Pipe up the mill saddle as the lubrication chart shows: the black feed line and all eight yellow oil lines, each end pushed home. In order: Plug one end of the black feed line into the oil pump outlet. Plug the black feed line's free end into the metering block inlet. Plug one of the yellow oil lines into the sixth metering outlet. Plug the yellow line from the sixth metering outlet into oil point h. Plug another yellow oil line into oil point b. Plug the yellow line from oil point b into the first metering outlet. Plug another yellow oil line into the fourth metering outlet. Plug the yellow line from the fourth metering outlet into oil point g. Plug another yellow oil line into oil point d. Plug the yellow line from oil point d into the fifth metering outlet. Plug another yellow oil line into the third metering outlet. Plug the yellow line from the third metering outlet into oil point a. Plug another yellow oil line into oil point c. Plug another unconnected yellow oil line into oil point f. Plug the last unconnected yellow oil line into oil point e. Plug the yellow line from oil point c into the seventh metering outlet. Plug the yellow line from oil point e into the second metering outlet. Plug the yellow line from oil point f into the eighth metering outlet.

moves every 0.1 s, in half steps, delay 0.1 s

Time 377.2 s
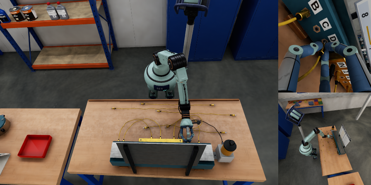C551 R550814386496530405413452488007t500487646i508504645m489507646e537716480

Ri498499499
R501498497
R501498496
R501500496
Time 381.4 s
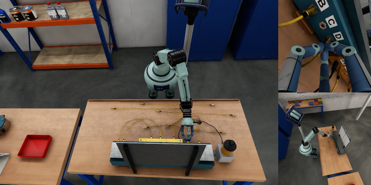C551 R550815388494547412412456482002t500491646i507503645m491505646e537711484

R498500490
R500500487m505498498
R499500485
R500500483
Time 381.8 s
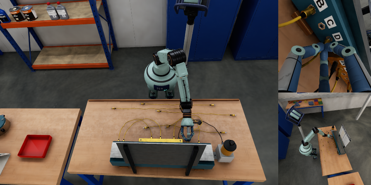C551 R550814387495547412412456482001t500491645i505502645m490503645e536711484

R499502481
hold
hold
R498502494
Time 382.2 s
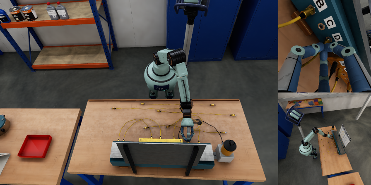C551 R550814387494547412412456482001t500491645i505502644m490503645e536711484

R499502503t500503499
R499502503t500500499i500500499m503501499
Rt500495501i505504501m498503501
R499506503t500492501i509506501m494505501
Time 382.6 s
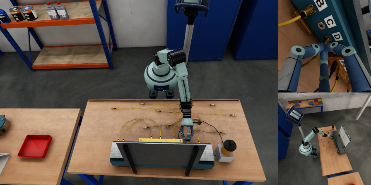C551 R550815388494547412412456482001t500491645i506503645m491504645e536710484

R499508504t500492502i509506502
R499506504t500494501
Rt500498501
Ri501500500
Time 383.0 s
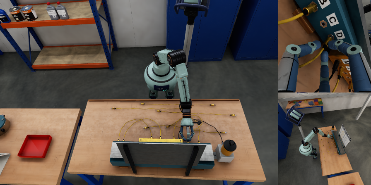C551 R550816389494547412412456482018t500482647i515509646m486508646e536711484

Rt500501500
R502498499
R504498499
R506498498
R504498499
hold
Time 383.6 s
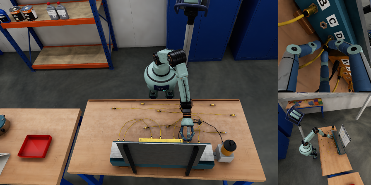C551 R551815388494547412412456482018t500483647i515508646m485508646e537711484

hold
Rt500506500i496498500m504498500
hold
Rt500505500i496498500m504498500
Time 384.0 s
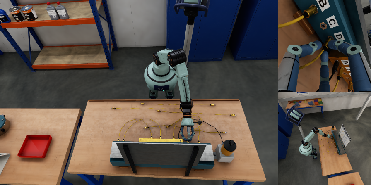C551 R551815388494547412412456482014t500486647i514508646m487507646e537711484

Rt500502499i499500499m501500499
Rt500505498i495497498m505497498
Rt500501500i498499500m502499500
Rt500502499i497498499m503498499
Rt500504499i496497498m504497498
Rt500503499i497498499m503498499
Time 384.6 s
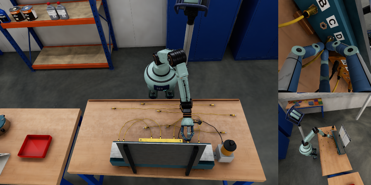C551 R551815388494547412412456482005t500491646i510505646m490505646e537711484

Rm503499499
Ri497499499
R499500496t500503499
R497500492
R497500491
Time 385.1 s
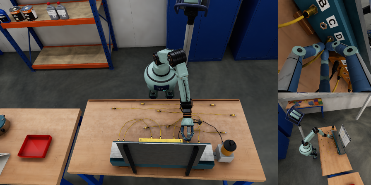C551 R551815388494547412412456482004t500491646i509505646m491505646e537711484

R498502488t500501500i500500501m501500500
R500502487
R499500485
R498500484
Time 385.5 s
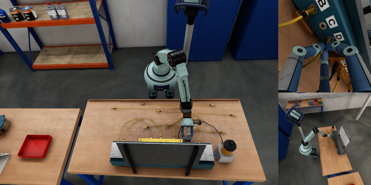C551 R550815387495547412412456482004t500492646i509505646m491505646e537711484

R498500482m501500500
R498500482
R498500482t500501500
hold
Rt500501500
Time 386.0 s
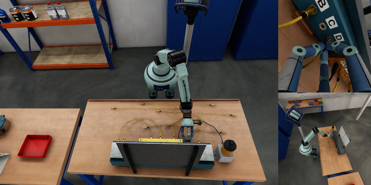C551 R550815387495547412412456481005t500491647i509505646m490504646e536711483

hold
R498500488
R499498492
R499498492
R497496492
R497494492
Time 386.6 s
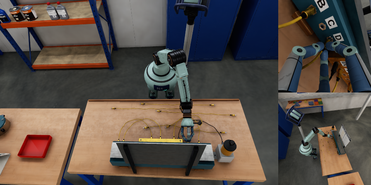C551 R550815387495547412412456482005t500490647i509505647m489504646e536711484

R498494490
R500496487
hold
R499498485
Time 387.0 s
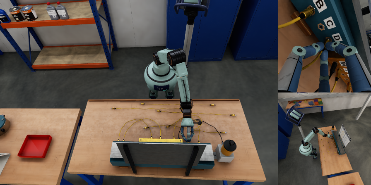C551 R550814387495547412412456482005t500490647i509505647m489504646e536711484

hold
R499498485
hold
R498500488
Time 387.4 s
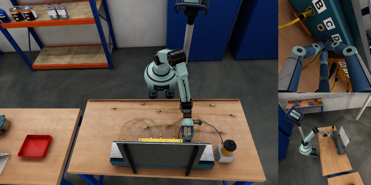C551 R550814386495547412412456482005t500490647i509505647m489504646e536711484

hold
hold
R498500488
R497502486
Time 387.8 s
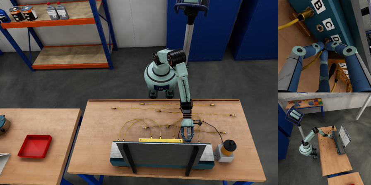C551 R550814386495547412412456482005t500490647i509505647m489504646e536711484

hold
hold
R498500494
R498500501
R497502503
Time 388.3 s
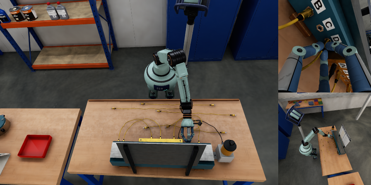C551 R550814386495547412412456482005t500490647i509505647m489504646e536711484

R498500505
R498500507
R500500506
hold
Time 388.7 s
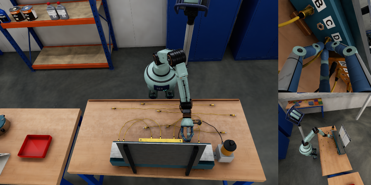C551 R550814387494547412412456482004t500490647i509505647m491505646e536711484

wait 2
Rt500501499
Rt500498499i503502500m498501500
Rt500494499i505503500m495503500
Rt500493500i506503500m494503500
hold
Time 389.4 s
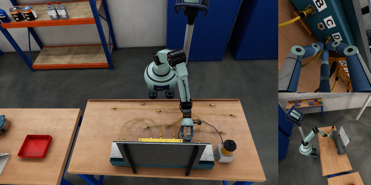C551 R550814387494547412412456482009t500488646i511506646m489506646e536711484

hold
R501494502
R502486506
R502476512
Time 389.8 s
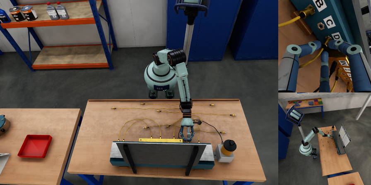C551 R550814387494547412412456482018t500483647i515508646m485509646e536710484

R501466521
R497470527500504500500
R488482526502510499500
R478490527502520499500t500499500i500501500
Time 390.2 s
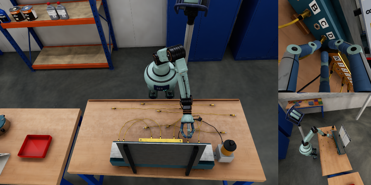C551 R550808392494547412412456483019t500483647i515508647m485509646e536705489

R471490536503530501500
R467488544504534501500i501501500
R464488547504536499500
R463492543502538499500
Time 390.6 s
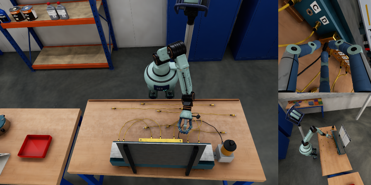C551 R544805400477549416410456499020t500482647i515509647m485509646e537701493

R463500539502538499500
R469508537504538499500
R469516533504538499500
R471522530502538499500
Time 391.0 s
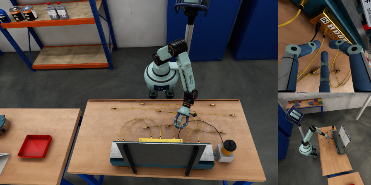C551 R535805409456550426412457523020t500482647i516509647m485509646e539700495

R472522529502536499500
R470522528504536499500
R467524527504536499500
R468526524502536499500
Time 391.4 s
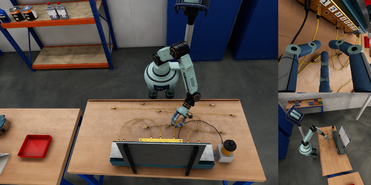C551 R528810416438552441421458545020t500482647i516509647m485509646e542704493

R470526522501536497500
R475530518501530497500
R481538511502520499500
R487540505502510499500
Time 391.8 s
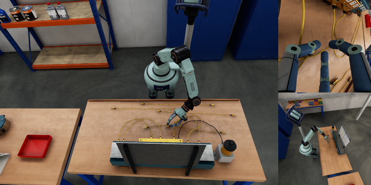C551 R521816421427554459434458563020t500482647i516509647m485509646e543709488

R492534501500504500500
R497522497
R499510498
hold
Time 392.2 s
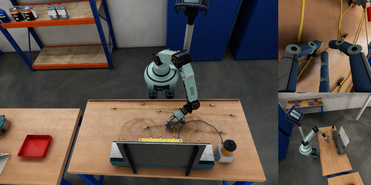C551 R519823422425554463438458566020t500482647i516509647m485509646e544714484

hold
hold
R504506499500502500500
R506512500500504500500
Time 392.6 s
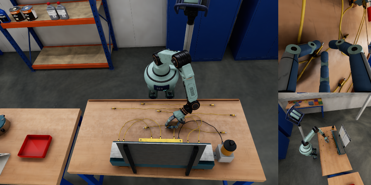C551 R520823422425554463437458566020t500482647i516509647m485509646e544715484

R508510497
R506506493
R504504492
R502504493m499500500
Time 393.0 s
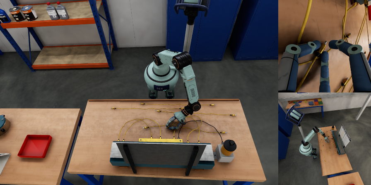C551 R521825421424554464439458567020t500482647i516509647m485509646e546717482

hold
R502502499
Rm498499501
Rm497499501
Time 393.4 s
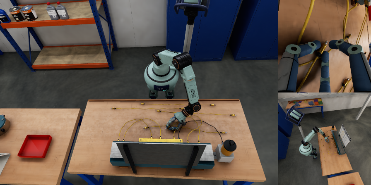C551 R521826420424554464439458567020t500482647i516509647m486510646e546717482

Rt500499500
Rm497498501
Rm496498501
R500502500
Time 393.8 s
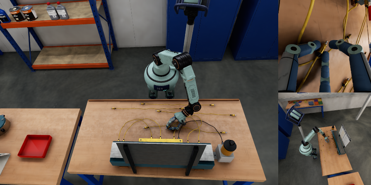C551 R521826420424554464439458567020t500482647i516509647m486510646e546718482

R500506500500496500500
R501508502500494500500t500504500i496498500m501496501
R501508504500494500500t500504500i496497500m502496500
Rt500499500i499499500m499498500
